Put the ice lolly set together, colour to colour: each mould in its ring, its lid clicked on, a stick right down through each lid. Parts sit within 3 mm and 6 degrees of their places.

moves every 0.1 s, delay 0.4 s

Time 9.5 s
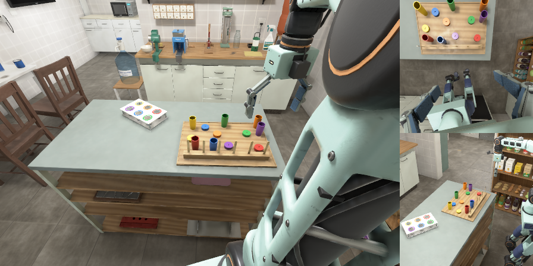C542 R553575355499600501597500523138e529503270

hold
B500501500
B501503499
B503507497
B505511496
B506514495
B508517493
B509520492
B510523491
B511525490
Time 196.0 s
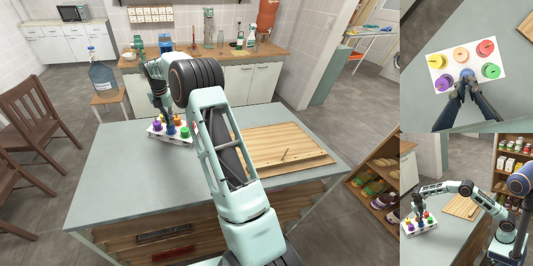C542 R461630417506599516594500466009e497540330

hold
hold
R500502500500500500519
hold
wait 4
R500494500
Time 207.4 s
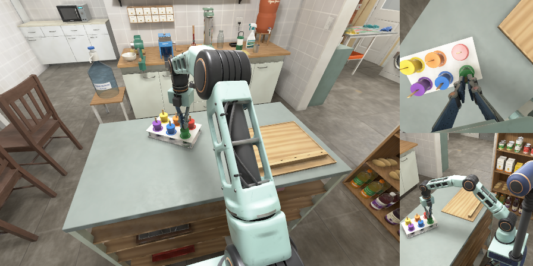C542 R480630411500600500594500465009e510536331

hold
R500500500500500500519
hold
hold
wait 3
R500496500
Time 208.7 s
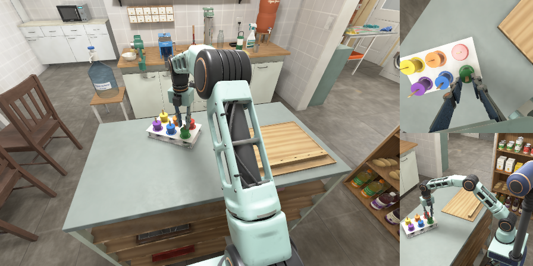C542 R480630410500600500594500465028e510536331

R471469468500486500540
R468471465499484500537
R471474468499486499500
R478478476499490500500
R486484485499494500500
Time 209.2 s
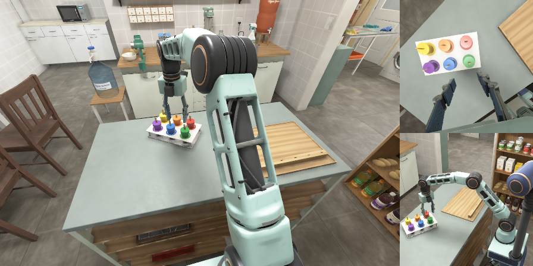C542 R472613402500600501598500479070e509529324

R494493494
hold
hold
R501500500
hold
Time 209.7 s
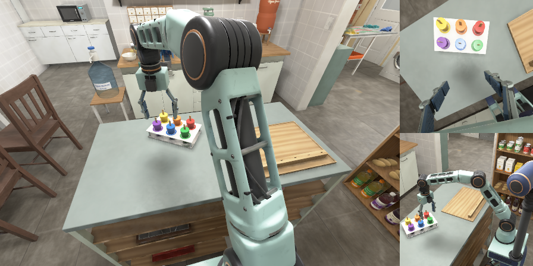C542 R460601389500600500600500499100e506522315

hold
hold
hold
hold
hold
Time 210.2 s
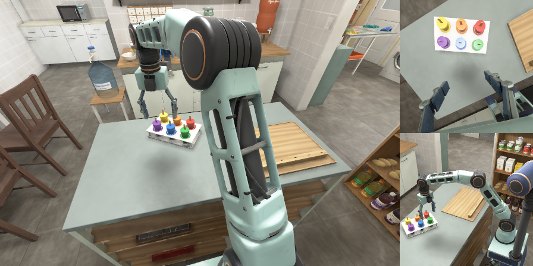C542 R460601388500600500600500499100e506522315

hold
hold
hold
hold
hold
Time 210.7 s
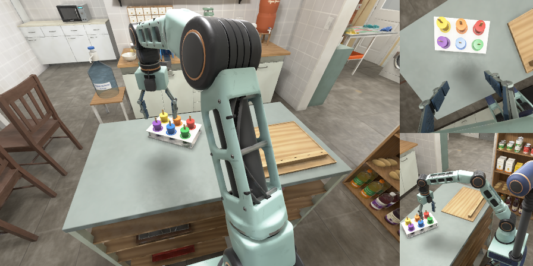C542 R460601388500600500600500499100e506522315

done
